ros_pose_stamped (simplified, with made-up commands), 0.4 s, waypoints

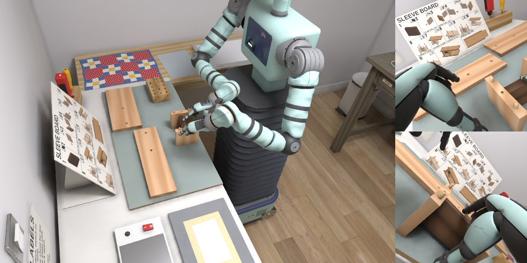R 363 65 950, 34 -4 -94, 93 -10 34, 59, tips 13 -10 103, 13 88 104, 5 36 62. L 416 185 1010, -5 -43 -90, -99 11 1, 60, tips 13 10 103, 13 -89 104, 5 -37 63. Base. Camera 746 980 1867, -29 -65 -70, -93 36 5
right_pose: {position: {x: 0.3633, y: 0.0649, z: 0.9502}, orientation: {x: 0.734, y: 0.657, z: 0.115, w: 0.130}}
right_gripper: {position: 0.0593}
right_thumb: {thumb_x: 0.0132, thumb_y: -0.0101, thumb_z: 0.1029}
right_index: {index_x: 0.0132, index_y: 0.0875, index_z: 0.1044}
right_middle: {middle_x: 0.0053, middle_y: 0.0361, middle_z: 0.0617}
left_pose: {position: {x: 0.4165, y: 0.1855, z: 1.0103}, orientation: {x: 0.651, y: -0.725, z: 0.147, w: 0.168}}
left_gripper: {position: 0.0602}
left_thumb: {thumb_x: 0.0126, thumb_y: 0.0102, thumb_z: 0.1032}
left_index: {index_x: 0.0129, index_y: -0.0886, index_z: 0.1040}
left_middle: {middle_x: 0.0048, middle_y: -0.0366, middle_z: 0.0629}
base: {forward: 0.0000, left: 0.0000, turn_left: 0.000}

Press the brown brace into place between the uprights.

right_pose: {position: {x: 0.3651, y: 0.0649, z: 0.9408}, orientation: {x: 0.734, y: 0.657, z: 0.115, w: 0.130}}
right_gripper: {position: 0.0595}
right_thumb: {thumb_x: 0.0132, thumb_y: -0.0099, thumb_z: 0.1032}
right_index: {index_x: 0.0132, index_y: 0.0890, index_z: 0.1036}
right_middle: {middle_x: 0.0053, middle_y: 0.0361, middle_z: 0.0610}
left_pose: {position: {x: 0.4166, y: 0.1855, z: 1.0103}, orientation: {x: 0.651, y: -0.725, z: 0.147, w: 0.168}}
left_gripper: {position: 0.0604}
left_thumb: {thumb_x: 0.0126, thumb_y: 0.0103, thumb_z: 0.1032}
left_index: {index_x: 0.0130, index_y: -0.0887, index_z: 0.1040}
left_middle: {middle_x: 0.0048, middle_y: -0.0366, middle_z: 0.0628}
base: {forward: 0.0001, left: 0.0000, turn_left: 0.000}
